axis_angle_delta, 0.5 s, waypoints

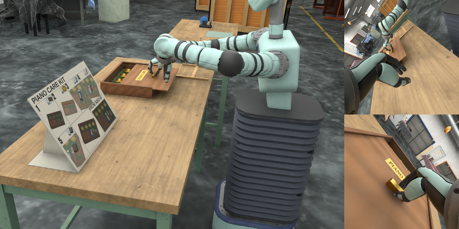R 653 -131 74, 14 -4 -99, 99 8 14, 10, tips 11 26 104, 14 49 104, 3 49 105. L 506 254 201, 0 -1 -100, -19 98 -1, 19, tips 13 -24 105, 18 -55 106, 4 -55 106. Base. Camera 247 1619 725, 15 -88 -45, -98 -19 4

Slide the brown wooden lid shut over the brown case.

right position: 1.3 0.0 -0.1; rotation: 0.29 -0.96 0.01 0.2; gripper: 0.0; thumb: 0.3 2.5 -1.0; index: 0.3 -1.8 -0.9; middle: 0.1 -0.8 -0.4
left position: 0.0 0.0 0.0; rotation: -0.50 -0.86 -0.12 0.1; gripper: 1.8; thumb: 0.0 0.0 0.0; index: 0.0 0.0 0.0; middle: 0.0 -0.1 0.0
base: 0.0 0.0 0.0
